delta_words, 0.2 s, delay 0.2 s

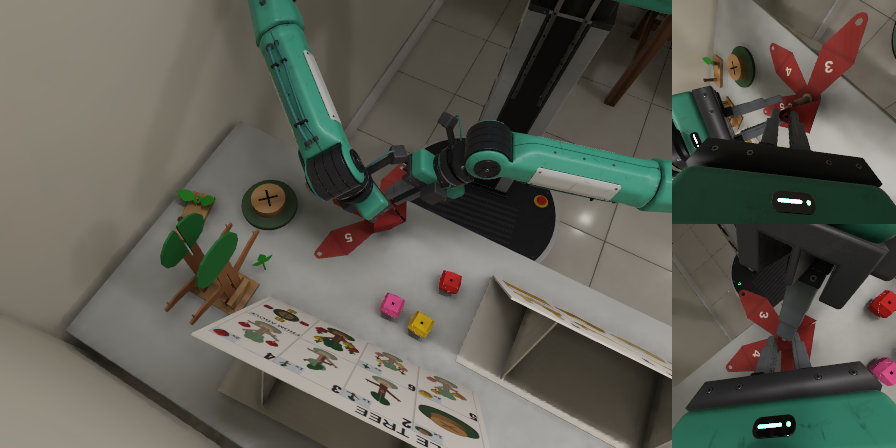R 91 793 453, 43 87 26, 52 0 -85, 22. L 119 776 454, -61 79 5, 79 61 -7, 15. Base. Camera 888, 1 89 45, 100 -1 0

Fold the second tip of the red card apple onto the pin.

R left 55 up 17 near 34 ccw 20 L left 8 down 4 tipnear 1 tipright 11 B500500500
